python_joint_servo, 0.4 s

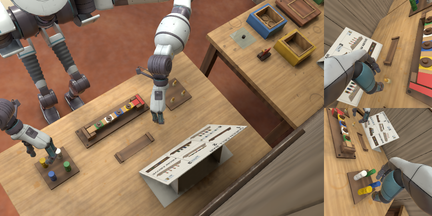R joints 131 77 -82 129 74 -62 10, 660 -293 133, 26 -18 -95, 74 66 7, 47, tips 21 24 153, 29 91 155, 6 92 154. L joints 150 63 -111 119 73 -53 22, 737 239 87, 16 17 -97, -80 61 -2, 36, tips 21 -29 153, 30 -86 155, 6 -85 155. Torso joints 281. Base. Camera 1194 -291 1449, -31 36 -88, 57 81 14
right.servo_j([2.290, 1.345, -1.433, 2.254, 1.299, -1.078, 0.175])
right.gripper.move(0.047)
right.move_thumb(0.021, 0.024, 0.153)
right.move_index(0.029, 0.091, 0.155)
right.move_middle(0.006, 0.092, 0.154)
left.servo_j([2.616, 1.092, -1.940, 2.069, 1.278, -0.922, 0.383])
left.gripper.move(0.036)
left.move_thumb(0.021, -0.029, 0.153)
left.move_index(0.030, -0.086, 0.155)
left.move_middle(0.006, -0.085, 0.155)
torso.move(0.281)
base.move(0.000, 0.000, 0.000)

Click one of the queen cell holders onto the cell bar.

right.move_index(0.029, 0.092, 0.154)
left.servo_j([2.588, 1.102, -1.944, 2.075, 1.258, -0.876, 0.300])
left.gripper.move(0.032)
left.move_thumb(0.021, -0.031, 0.153)
left.move_index(0.030, -0.084, 0.155)
left.move_middle(0.005, -0.085, 0.155)
